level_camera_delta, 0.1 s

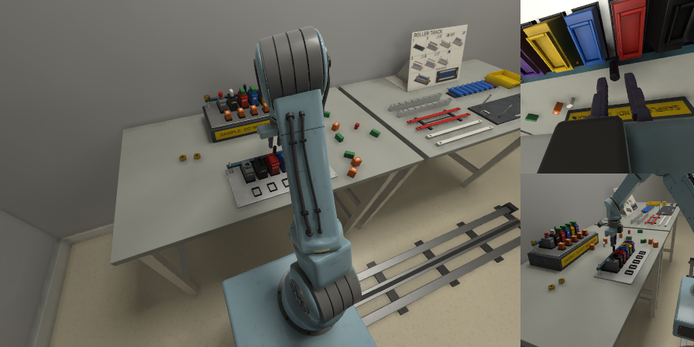R 66 517 585, -1 100 1, -93 -1 -36, 23. Base. Head -20 50. Camera 616, 0 77 64, 100 0 0

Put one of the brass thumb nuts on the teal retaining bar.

R474478502502482500500
